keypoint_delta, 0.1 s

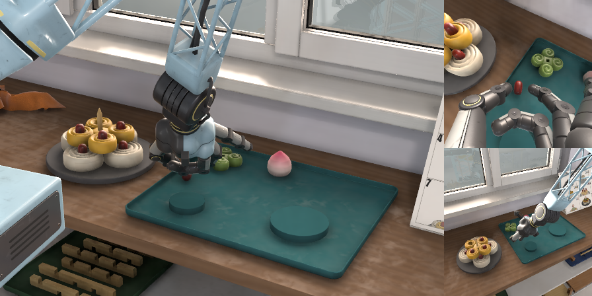R -58 665 1355, -2 78 63, 100 0 3, 32, tips 0 -24 176, 30 125 156, 0 31 178, -30 -25 119. Camera 716, 1 42 91, 100 -2 0

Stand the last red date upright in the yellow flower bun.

R500505500496499499505499499t500500500i500500500m500500500r500500500
